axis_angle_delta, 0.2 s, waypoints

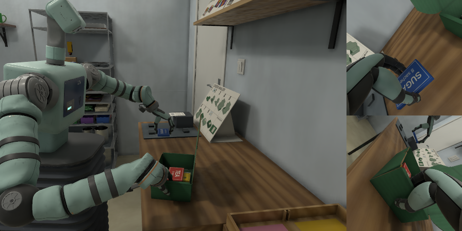R 477 -219 837, 33 21 -92, 10 96 26, 7, tips 12 29 104, 17 49 105, 4 50 105. L 444 163 904, -1 0 -100, -100 -6 1, 50, tips 13 -7 105, 18 -70 106, 3 -70 105. Camera 490 -896 1276, 0 96 -27, 100 1 2

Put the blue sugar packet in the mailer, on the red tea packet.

right position: 0.0 0.0 0.0; rotation: 0.99 -0.06 0.10 0.1; gripper: 0.0; thumb: 0.0 0.3 -0.1; index: 0.0 -0.1 0.0; middle: 0.0 -0.1 0.0
left position: 3.0 -7.0 1.0; rotation: -0.38 -0.49 0.78 0.9; gripper: 3.6; thumb: 0.0 -1.4 -0.1; index: 0.0 0.9 -0.1; middle: 0.0 0.6 0.0
